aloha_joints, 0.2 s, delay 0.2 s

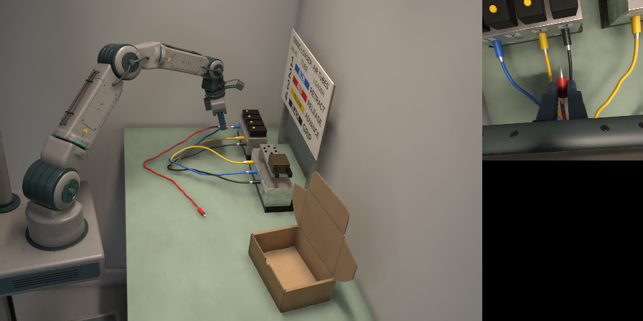R joints -47 46 -26 70 9 56 40, 644 324 979, 26 -7 -96, -24 -97 1, 11. Torso joints 502. Base. Camera 66 -1159 1913, 34 76 -56, 93 -34 10
[-0.820, 0.805, -0.449, 1.220, 0.151, 0.976, 0.695, 0.10, 0.502, 0.000, 0.000, 0.000]

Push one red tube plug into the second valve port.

[-0.756, 1.053, -0.394, 0.877, 0.173, 1.050, 0.687, 0.00, 0.502, 0.000, 0.000, 0.000]
